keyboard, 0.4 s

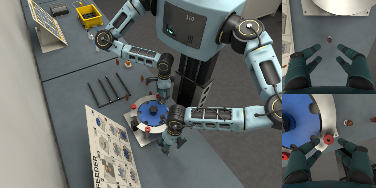R 101 803 689, 0 100 0, -10 0 100, 42, tips 19 -29 131, 19 29 131, -19 29 131, -19 -29 131. L 114 789 382, 0 100 0, 89 0 46, 40, tips 19 28 131, 19 -29 131, -19 -28 131, -19 28 131. Base. Camera 1753, -1 76 65, 100 2 0

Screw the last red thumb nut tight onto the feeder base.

R> a1 w4 q16 x1 L> x1
